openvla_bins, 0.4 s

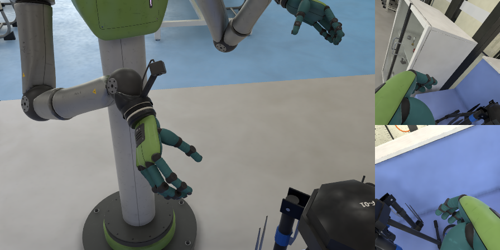R 5 92 699, 78 59 22, -27 62 -74, 73, tips 15 3 125, 21 91 126, 4 91 125, -12 89 122, -27 90 109. L 335 -238 937, -6 88 -47, -100 -8 -3, 96, tips 15 12 123, 21 -106 124, 4 -106 125, -13 -107 122, -28 -104 102. Camera 890, 1 -81 -58

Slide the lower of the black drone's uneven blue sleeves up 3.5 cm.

187 161 147 121 119 138 132 129 144 127 128 120 128 128 123 128 128 128 128 128 128 128 128 128 128 128 128 128 255 128 128 128 128 128 128 128 128 128 128 128 128 128 128 128
